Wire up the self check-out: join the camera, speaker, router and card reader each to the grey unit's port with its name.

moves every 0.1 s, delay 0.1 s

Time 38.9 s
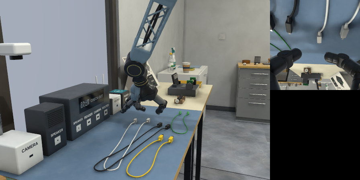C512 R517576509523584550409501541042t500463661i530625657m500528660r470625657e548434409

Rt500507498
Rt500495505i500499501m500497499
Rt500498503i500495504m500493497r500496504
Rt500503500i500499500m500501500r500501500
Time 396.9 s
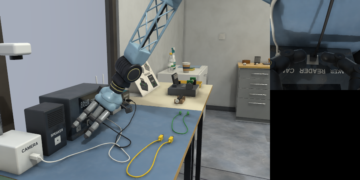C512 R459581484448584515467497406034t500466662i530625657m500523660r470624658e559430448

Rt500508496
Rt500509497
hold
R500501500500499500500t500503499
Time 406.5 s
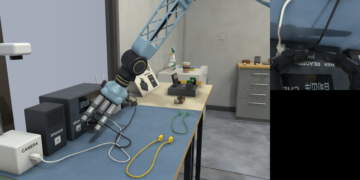C512 R462575482445583505484495401030t500473658i530625657m500525660r470625656e575430472

hold
hold
R506495497500502499500t500497500m500503500
R513490493500505499500t500493500m500507500
R519485490500507499500t500490501m500510501
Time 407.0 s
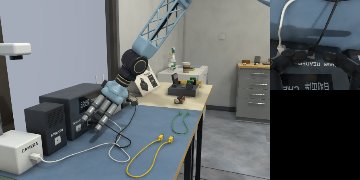C512 R465573481446584506481495402034t500470658i530625657m500528660r470625656e575426467

R520484489500508499500t500489506m500511506
R521485491500509499500t500488511m500512511e496473450
R523485490500510499500t500488515m500510514
R525485488500512499500t500488512m500509511e499477450
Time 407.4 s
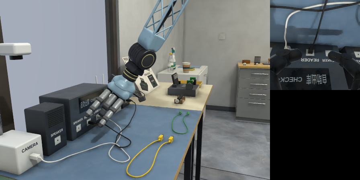C512 R473567477447584512469494405063t500456668i530625657m500543671r470625656e573415446

R526487489500513498500t500488507m500510507
R524492489500514498500t500489503m500511503
R522497489501514498500t500489500m500512501
R520499488501515498500t500491499m500510500
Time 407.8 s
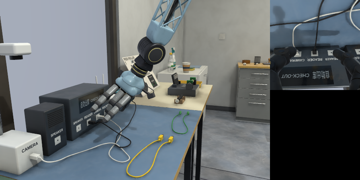C512 R483564473452585521452494412091t500442676i530625657m500555678r470625656e572408427

R520498488501515498500
R521498489500517498500m500503500
R520498488500518498500t500499500
R519499488500519498500
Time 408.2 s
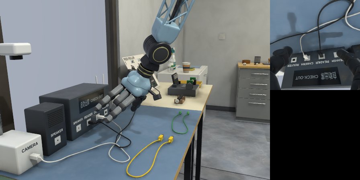C512 R491563469458586529436495423102t500437675i530625657m500561678r470625656e571407413

R519500488500519497500
R520500489500520497500
R519500490501520498500
R519500489501519498500
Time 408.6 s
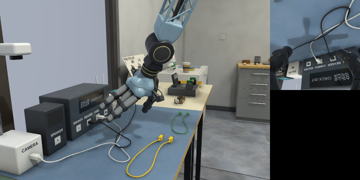C512 R499562465469587538418496443102t500436676i530625657m500562678r470625656e570407397

R519500489500519497500
R521501491500519497500e499508468
R522501491500519498500
R523502489500519498500
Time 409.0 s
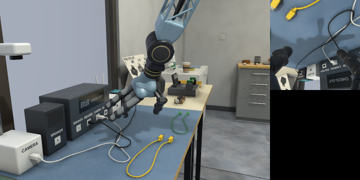C512 R509562461484588545405498470103t500436676i530625657m500562678r470625656e570410380

R523503491500519498500
R524506492500520497500
R524508491500520497500
R525509491500519498500
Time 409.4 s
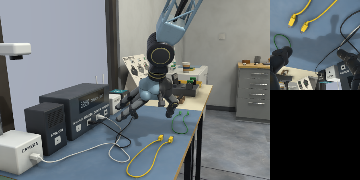C512 R519564457499588547400500497103t500436676i530625657m500562678r470625656e570413372

R527511492500519498500
R528513492499519498500
R528514491499519498500
R529515492499517498500
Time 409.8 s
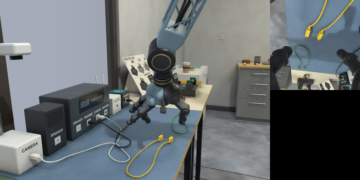C512 R530569454513588545403502524103t500436676i530625657m500562678r470625656e567417368

R528516492500516498500
R525516493500513498500
R519515495499510499500
R513510497499506499500
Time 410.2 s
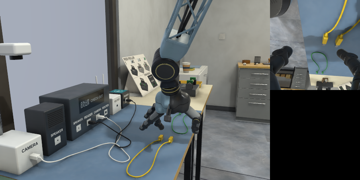C512 R540575451523588541409504542103t500436676i530625657m500562678r470625656e564421366

R507505499
hold
hold
hold
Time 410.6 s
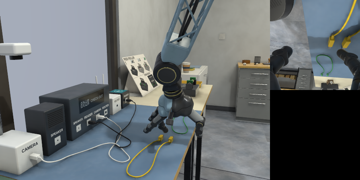C512 R542577450524588541410505544103t500436676i530625657m500562678r470625656e564422366

hold
R500502500
R500505500
R500508499
R500509499
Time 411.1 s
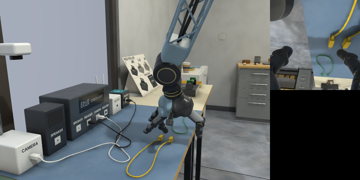C512 R542578450524588540410505544103t500436676i530625657m500562678r470625656e563423366

R501509499
R501510500
R501508499
R501506499
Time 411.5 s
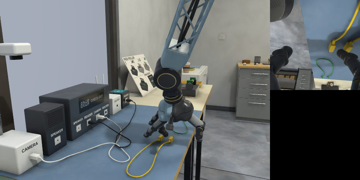C512 R542582450525588541410505544103t500436676i530625657m500562678r470625656e560426366

R502502499
R503500499
R503498499
R503497499
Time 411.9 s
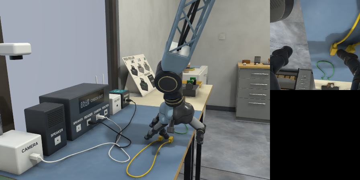C512 R543583450525588540410505544103t500436676i530625657m500562678r470625656e560426366

R503497499
R503497498
R503498498
R503498498
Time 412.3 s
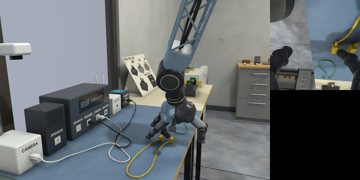C512 R545582449524588540410505544103t500436676i530625657m500562678r470625656e562425366

R504499499
R504500499
R504501498
R504501498
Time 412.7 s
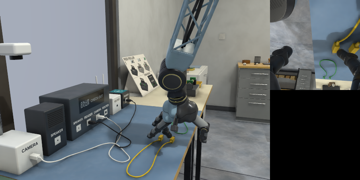C512 R546581448524588541410505544103t500436676i530625657m500562678r470625656e562424365

R504501498
R504501499
R504501498
R504501498
